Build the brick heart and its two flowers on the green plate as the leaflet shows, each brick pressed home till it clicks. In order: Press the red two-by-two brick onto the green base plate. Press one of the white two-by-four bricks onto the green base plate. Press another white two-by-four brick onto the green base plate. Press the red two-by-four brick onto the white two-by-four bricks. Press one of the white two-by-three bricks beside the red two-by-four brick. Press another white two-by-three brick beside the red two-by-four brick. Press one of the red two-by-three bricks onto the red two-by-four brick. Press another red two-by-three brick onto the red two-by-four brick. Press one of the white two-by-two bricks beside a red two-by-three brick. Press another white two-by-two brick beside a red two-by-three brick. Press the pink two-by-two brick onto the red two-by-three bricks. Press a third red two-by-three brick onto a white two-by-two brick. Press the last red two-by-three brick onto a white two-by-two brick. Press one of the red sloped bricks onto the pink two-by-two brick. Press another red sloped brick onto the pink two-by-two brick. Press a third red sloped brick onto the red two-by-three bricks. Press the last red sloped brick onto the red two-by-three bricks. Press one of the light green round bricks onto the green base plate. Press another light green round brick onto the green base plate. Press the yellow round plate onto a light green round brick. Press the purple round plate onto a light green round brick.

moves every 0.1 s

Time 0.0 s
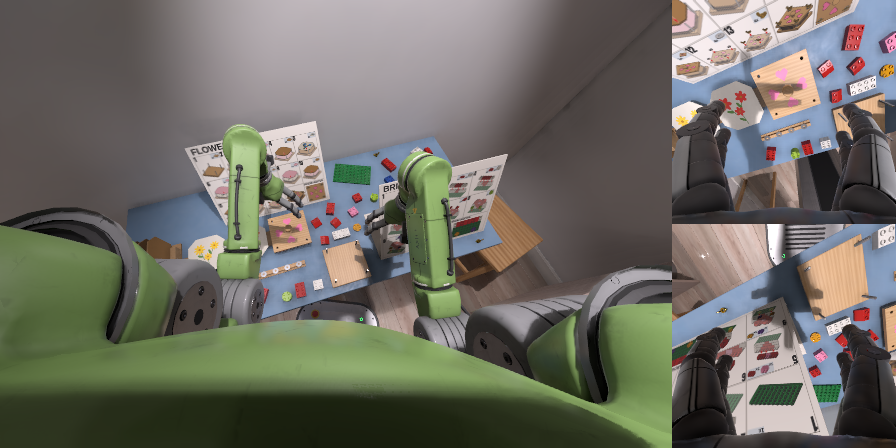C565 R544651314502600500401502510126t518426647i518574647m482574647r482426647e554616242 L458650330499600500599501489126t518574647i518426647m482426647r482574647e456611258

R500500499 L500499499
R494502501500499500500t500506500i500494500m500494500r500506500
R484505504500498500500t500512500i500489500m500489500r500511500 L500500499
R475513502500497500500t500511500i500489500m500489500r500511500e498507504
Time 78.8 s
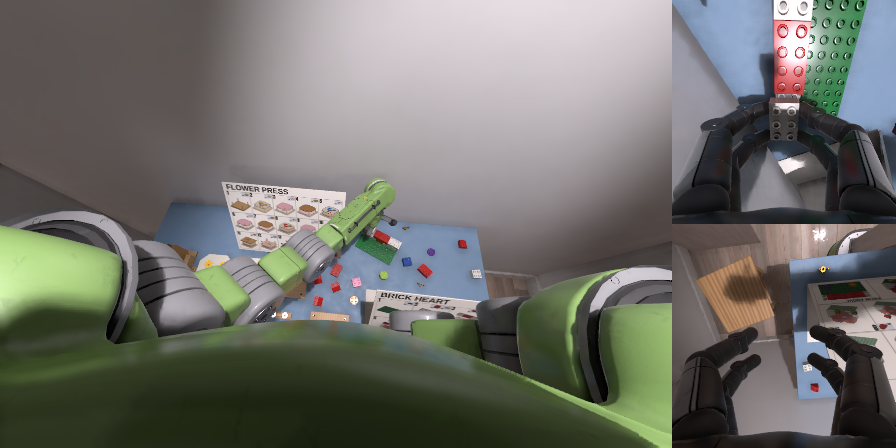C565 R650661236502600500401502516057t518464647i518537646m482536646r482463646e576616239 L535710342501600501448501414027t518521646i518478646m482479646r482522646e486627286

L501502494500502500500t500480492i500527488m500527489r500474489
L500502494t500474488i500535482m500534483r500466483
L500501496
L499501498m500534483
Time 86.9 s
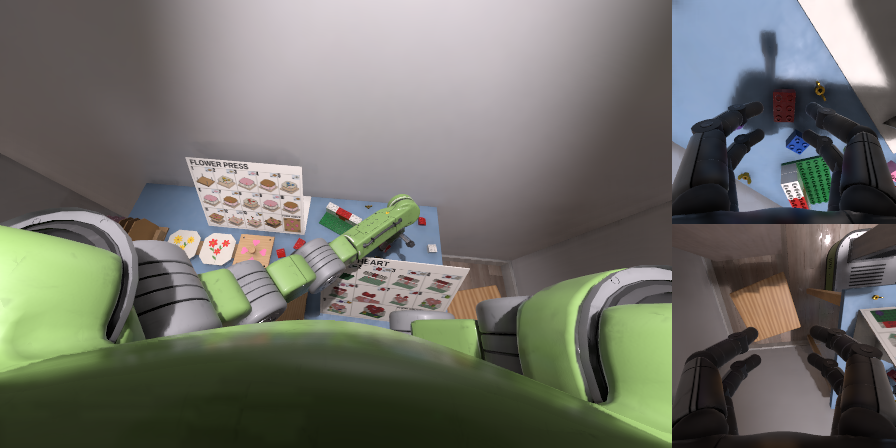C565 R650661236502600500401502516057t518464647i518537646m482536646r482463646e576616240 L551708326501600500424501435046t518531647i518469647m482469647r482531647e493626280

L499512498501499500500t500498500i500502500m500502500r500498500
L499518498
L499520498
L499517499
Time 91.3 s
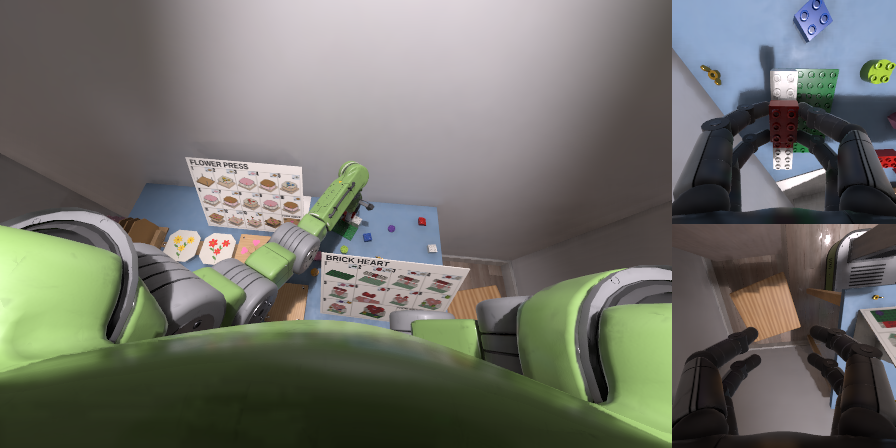C565 R650661236502600500401502516057t518464647i518537646m482536646r482463646e576616239 L515706355500600500447500415025t518520646i518479646m482479646r482520646e478626291

L498500499
L498501499
hold
hold
L500500499
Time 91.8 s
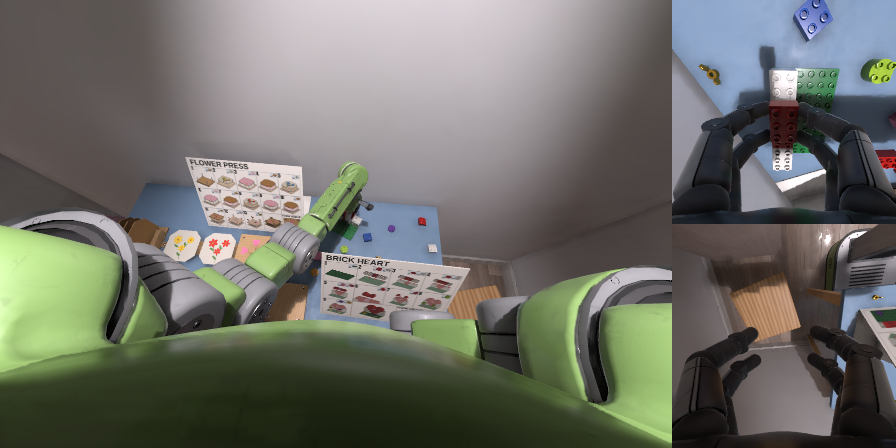C565 R650661236502600500401502516057t518464647i518537646m482536646r482463646e576616239 L515707355501600500448501415025t518520646i518479646m482479646r482520646e478626291

L501501499500501499500
hold
L500501499
hold
L499501498
L498501499
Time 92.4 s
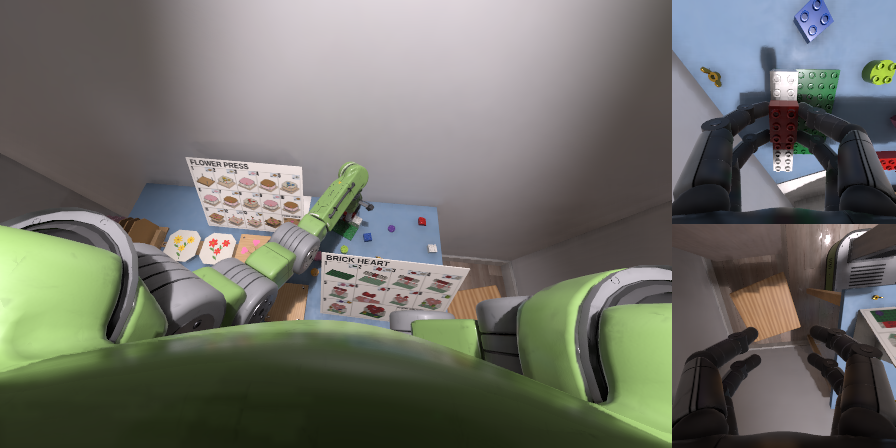C565 R650661236502600500401502516057t518464647i518537646m482536646r482463646e576616240 L516707356501600500447501415025t519520646i518479646m482479646r482520645e478626291

hold
L498502499
hold
L498503499
L498505499
L498507499
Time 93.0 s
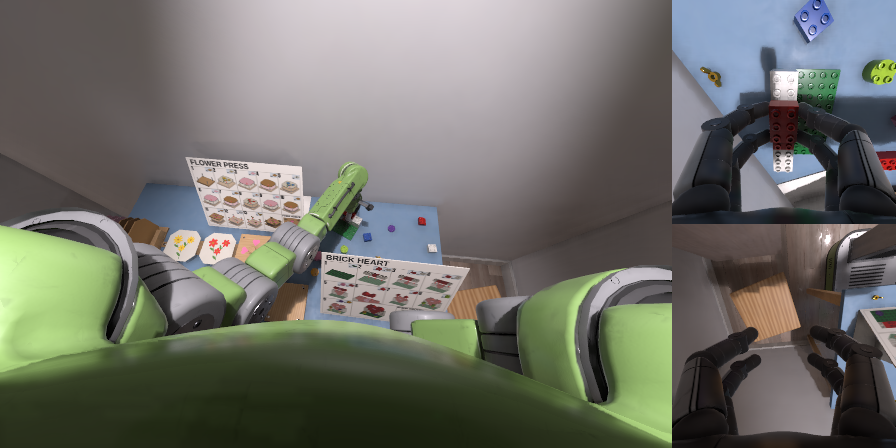C565 R650661237502600500401502516057t518464647i518537646m482536646r482463646e576616240 L516707356502600501447501415025t519520646i518479646m482479645r482520645e478626292

L498509499
L498511499
L498511499
L498511498
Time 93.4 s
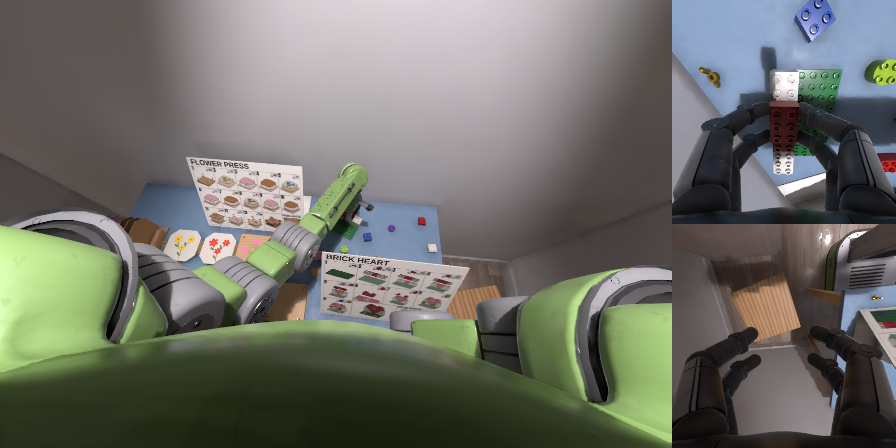C565 R650661237502600500401502516057t518464647i518537646m482536646r482463646e576616241 L516708357502600501447502415025t519520646i518479646m482480645r482521645e479626293

hold
hold
L497508498t500481493i500527489m500527489r500474489
L497506499t500493498i500510497m500510497r500490497
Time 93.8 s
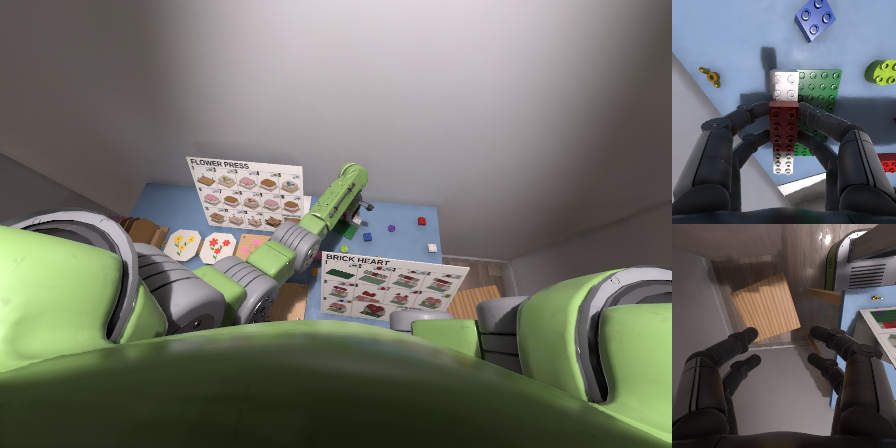C565 R650661237502600500401502516057t518464647i518537646m482536646r482463646e577616241 L516708357502600501447502415025t519520646i518479646m482479645r482520645e479626293

L497504499t500501500i500500501m500500501r500500501
L497503498t500501500i500499500m500499500r500501500
Lt500501500i500499500m500498500r500501500
L498499499t500502499i500499499m500499499r500501499
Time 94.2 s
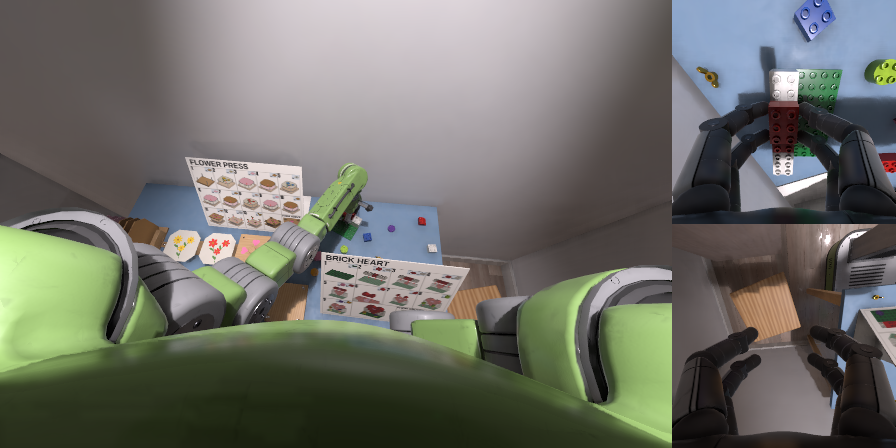C565 R650661236502600500401502516057t518464647i518537646m482536646r482463646e576616239 L515709355501600500447501415030t519522646i518476646m482477646r482523646e478626291

L498486499t500506500i500495500m500495500r500505500
L497472497501499500500t500512500i500488500m500488500r500512500e496502493
L490461490500493500500t500512501i500488501m500488501r500513501e490505485
L480457482500487500500r500509501e484503478
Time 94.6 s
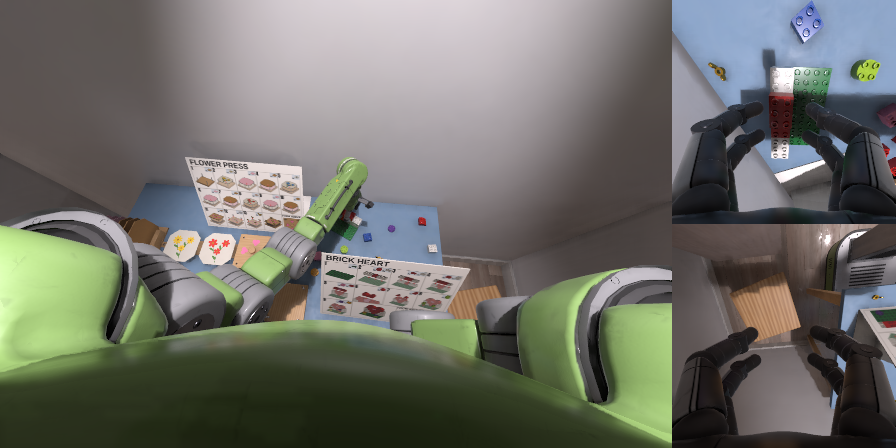C565 R650661236502600500401502516057t518464647i518537646m482536646r482463646e576616239 L514700354501600501448502414046t519531646i518469646m482469646r482530646e476628287

L465463476500484500500i500496500
L453472473499483501500m500498500
L446480475499482501500t500501500
L442486480499482501500
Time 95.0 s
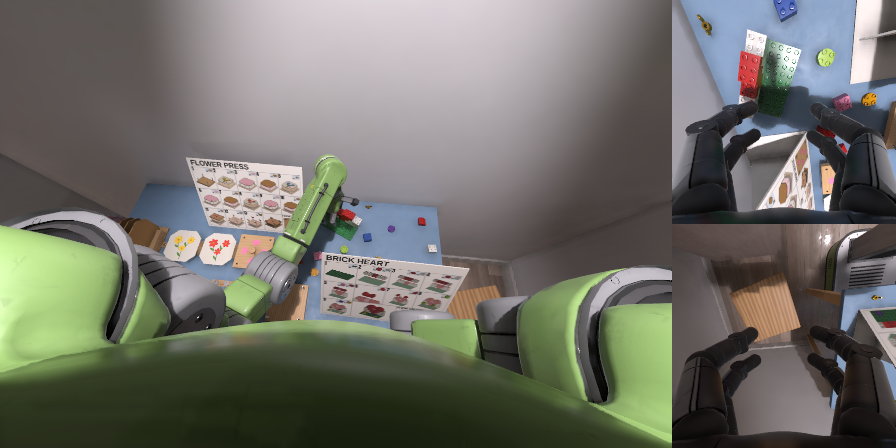C565 R650661236502600500401502516057t518464647i518537646m482536646r482463646e576616240 L496685343501600502474503404057t519537646i518463646m482463646r482536647e465630273

L439493484498482501500
L438497487498482500500
L437499487499482501500
L437500486499482501500
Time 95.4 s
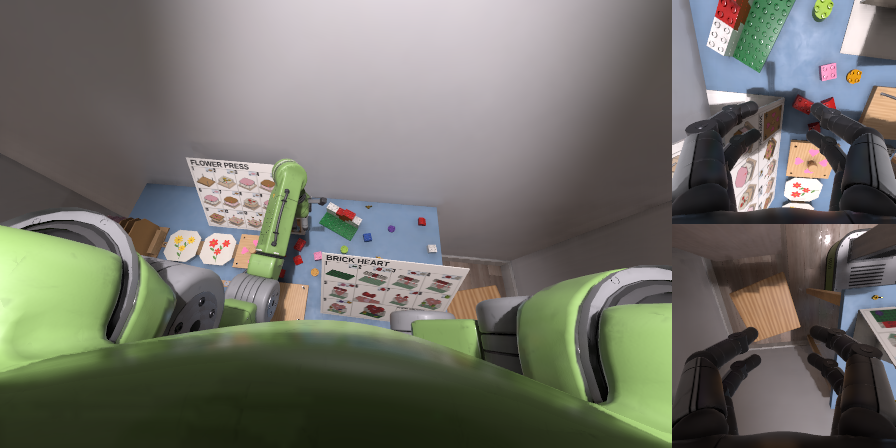C565 R650661237502600500401502516057t518464647i518537646m482536646r482463646e577616240 L469683337501600501500501400058t519537646i518463646m482463646r482536647e457630262

L437500485499483501500
L436500484500483501500e495503486
L437501482500482501500e497504488
L438502479499482501500e499502490
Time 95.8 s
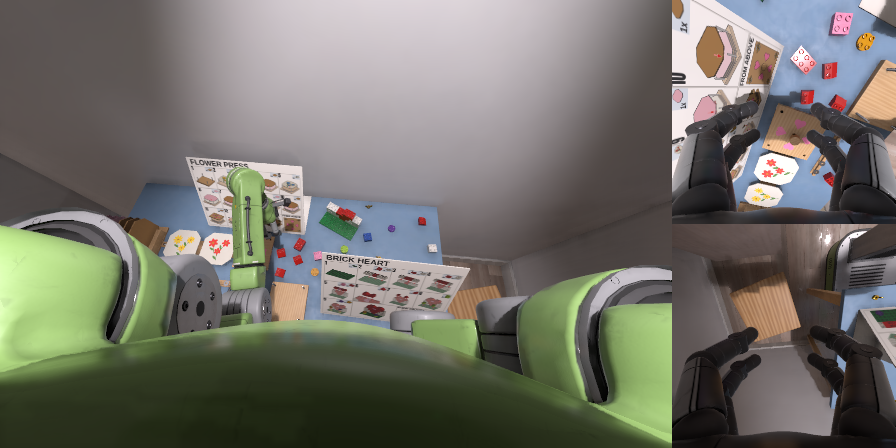C565 R650661237502600500401502516057t518464647i518537646m482536646r482463646e577616240 L443682330502600501526501404058t519537646i518463646m482463646r482536647e455630255

L441501476499482502500e499500493
L443500475499482502500e500500495
L444500471499482501500e500500497
L447499467500483501500e500500497
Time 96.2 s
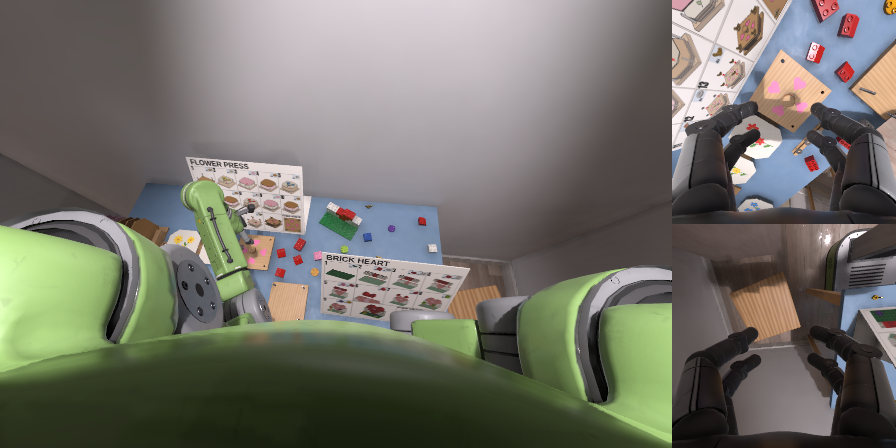C565 R650661237502600500401502516057t518464647i518537646m482536646r482463646e577616240 L418682319501600501551500414058t519537646i518463646m482463646r482536647e454630253

L449499464500483501500e500501498
L451500461499482501500e498501500
L454500458499482501500e498501501
L457501455499482501500e497501500
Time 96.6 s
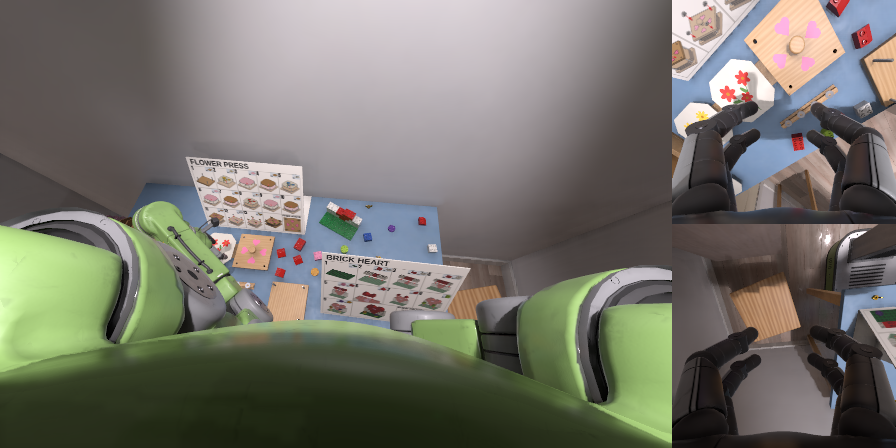C565 R650661237502600500401502516057t518464647i518537646m482536646r482463646e577616240 L400682305501600501569500428058t519537646i518463646m482463646r482536647e454630253

L461505451499484501500e498504499
L465512447499488501500
L474524449499493501500
L483534455
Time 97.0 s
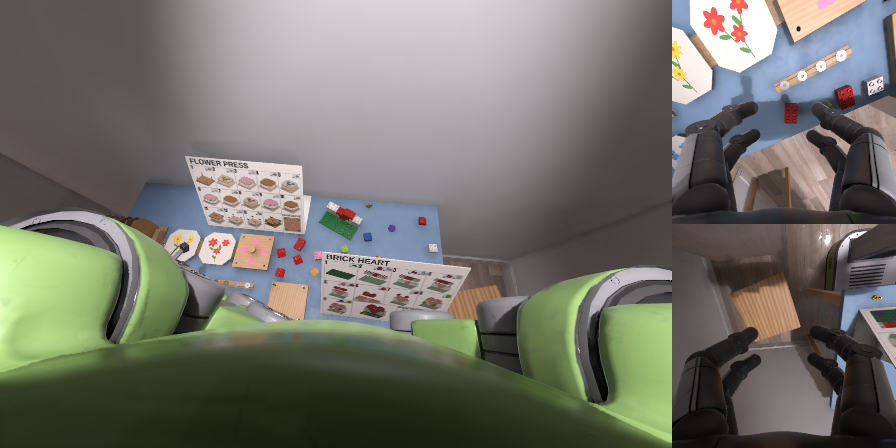C565 R650660237502600500401502516057t518464647i518537646m482536646r482463646e577615240 L385685283501600501583500444058t519537646i518463646m482463646r482536647e453631253

L491541466
L495542478
L497536488
L498527494
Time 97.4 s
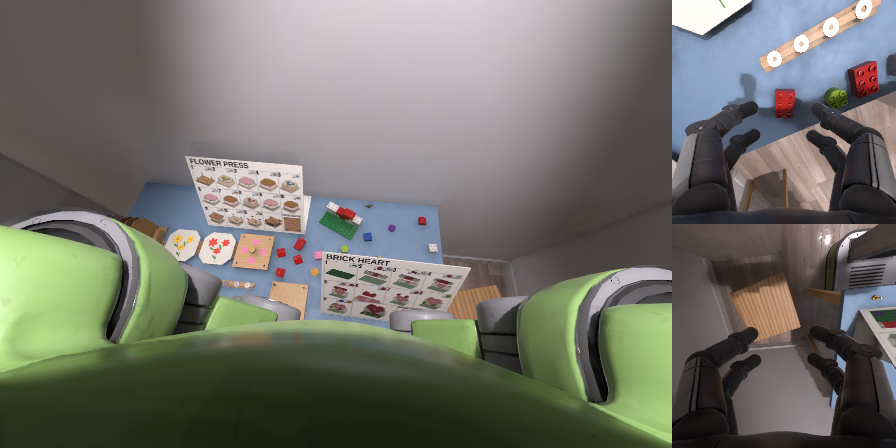C565 R650660237502600500401502516057t518464647i518537646m482536646r482463646e577615240 L381703271501600501583500445058t519537646i518463646m482463646r482536647e454636252

L499515498
hold
hold
hold
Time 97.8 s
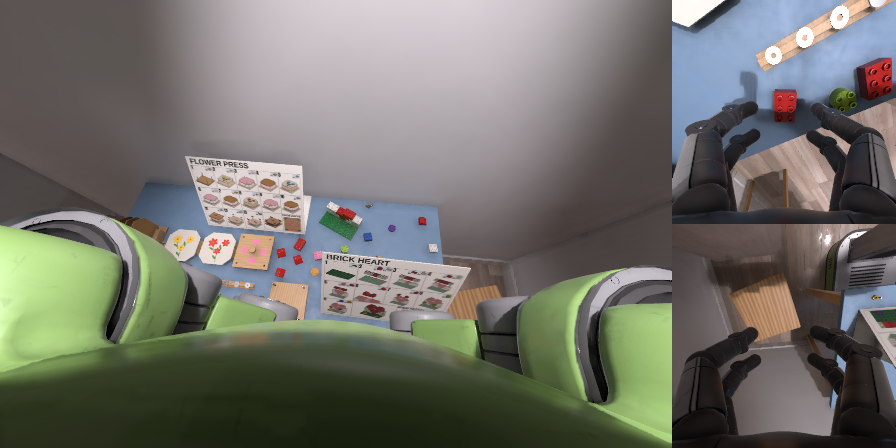C565 R650660237502600500401502516057t518464647i518537646m482536646r482463646e577615240 L381707270500600500583500445058t519537646i518463646m482463646r482536647e454637252

hold
hold
L500501500
hold
L500501500
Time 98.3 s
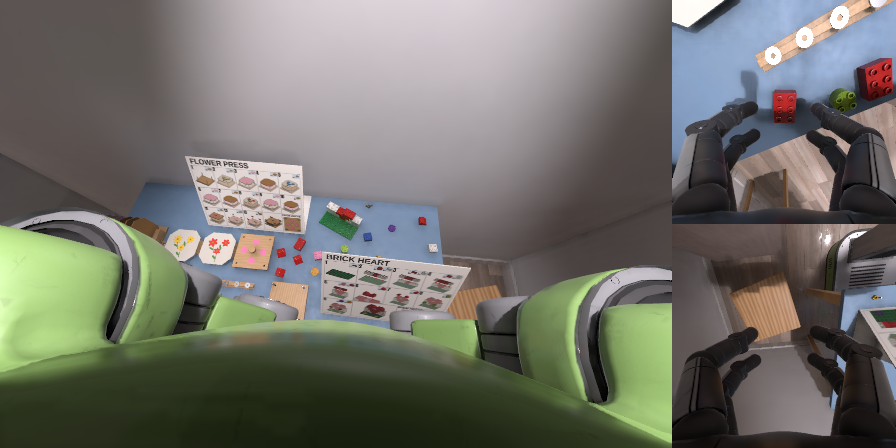C565 R650660237502600500401502516057t518464647i518537646m482536646r482463646e577615240 L381707270500600500583500445058t519537646i518463646m482463646r482536647e454637252

hold
hold
L501506500500500501500t500497500i500503500m500503500r500497500
L502513500t500495500i500505500m500505500r500495500
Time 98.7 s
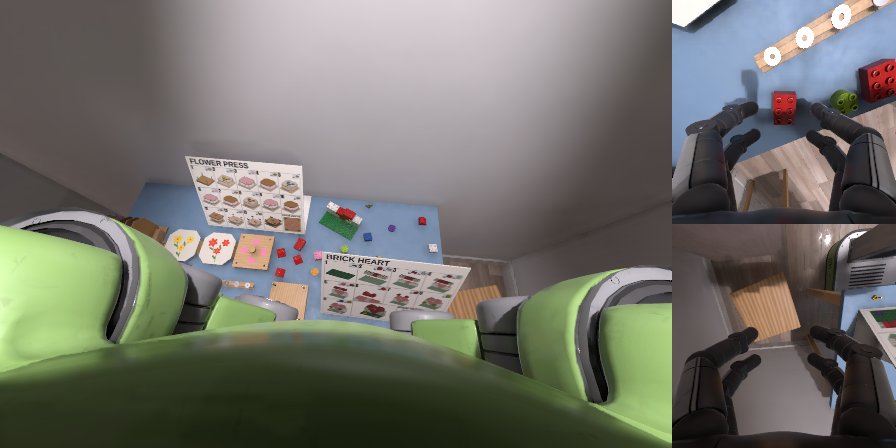C565 R650660237502600500401502516057t518464647i518537646m482536646r482463646e577615240 L381710270499600500583501445055t519536646i518464646m482464646r482535647e455637252

L501518500t500499500i500501500m500501500r500499500
L499520500t500493499i500510498m500510498r500490498
L499517500t500498500i500502500m500502500r500498500
L499512500t500494499i500509499m500509499r500491499
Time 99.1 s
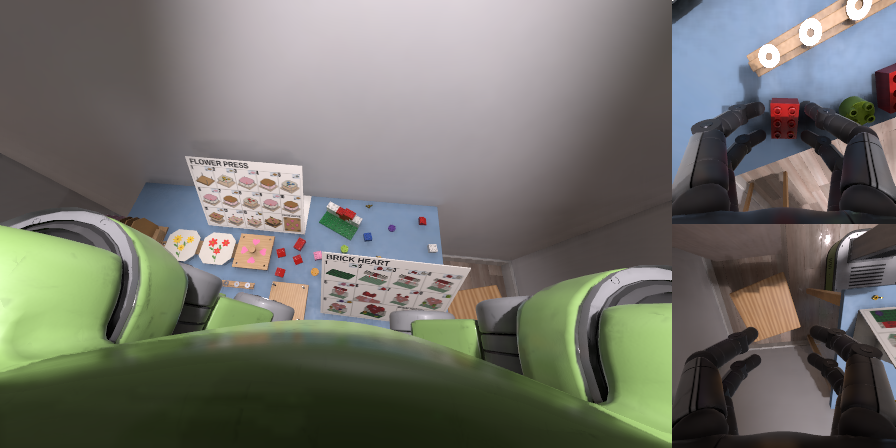C565 R650660237502600500401502516057t518464647i518537646m482536646r482463646e577615240 L381717270499600500583501445044t519531646i518470646m482470646r482529646e454638252

Lt500501501i500498501m500498501r500503501
L500501500
hold
L500500500t500501500
Lt500497500i500503500m500503500r500497500
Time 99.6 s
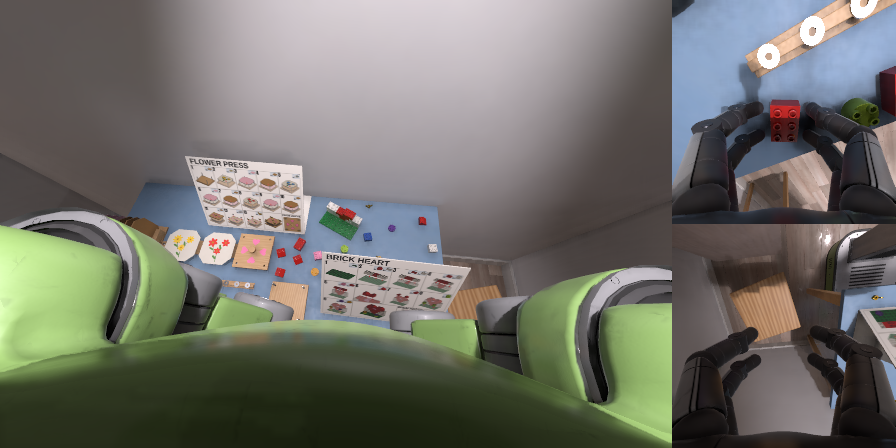C565 R650660237502600500401502516057t518464647i518537646m482536646r482463646e577615240 L381718270499600500583501445046t519531647i518469647m482469647r482531647e454638252

L500501500501499500500t500491500i500509500m500509500r500491500
L500502500t500488500i500512500m500512500r500488500
Lt500487500i500512500m500512500r500488500
Lt500497500i500502500m500502500r500497500
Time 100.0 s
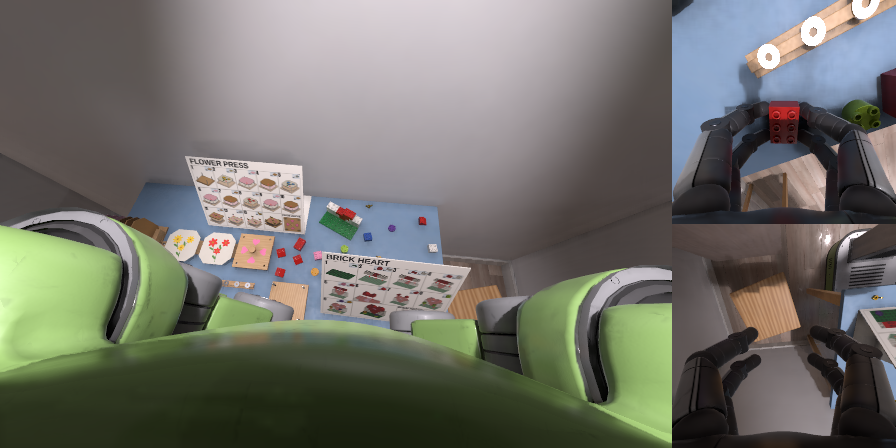C565 R650660237502600500401502516057t518464647i518537646m482536646r482463646e577615240 L381718270499600501584501445029t519522647i518477647m482478647r482523647e454639252

Lt500496498i500506498m500505498r500494498
L500499500t500493496i500512495m500511495r500490495
L500489500t500491496i500514495m500513495r500488495
L500475500
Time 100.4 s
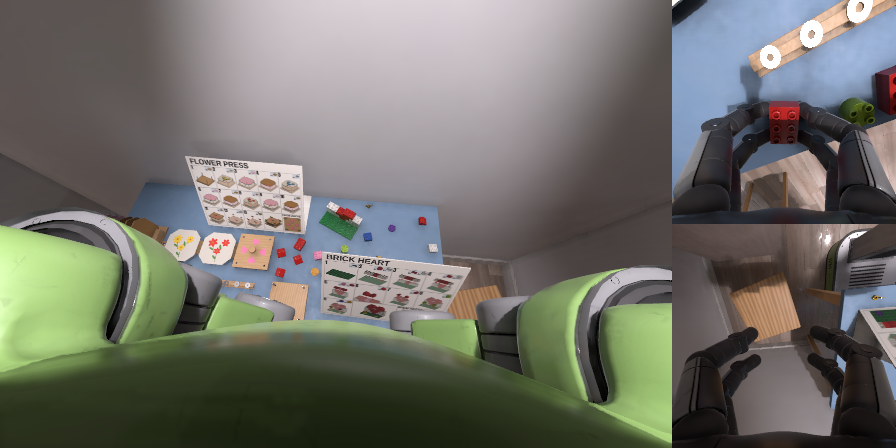C565 R650660237502600500401502516057t518464647i518537646m482536646r482463646e577615240 L382715270499600501584501445027t519521646i518478646m482479646r482522646e454638252

L501462502i500512496
L500452506
L500448515
L501450525500501499500
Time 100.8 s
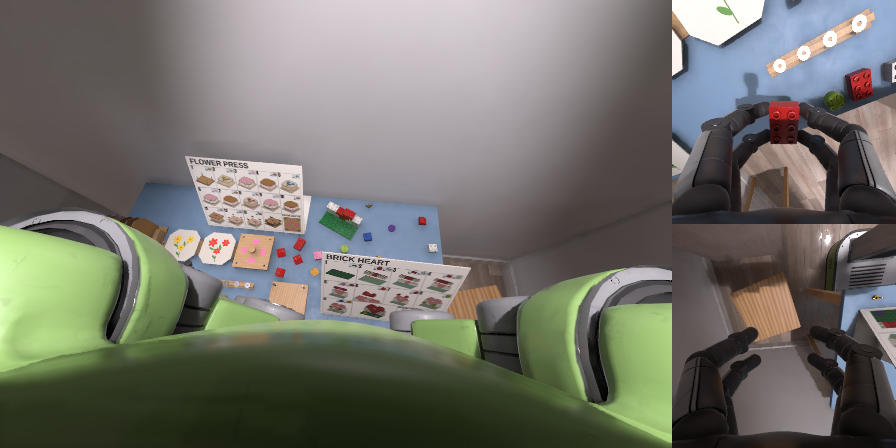C565 R650660237502600500401502516057t518464647i518537646m482536646r482463646e577615240 L382694275498600501584502445027t519521646i518478646m482479646r482522646e455634252

L507462538500506499500
L514475547500511499500
L522488550500514499500
L529497549500516499500
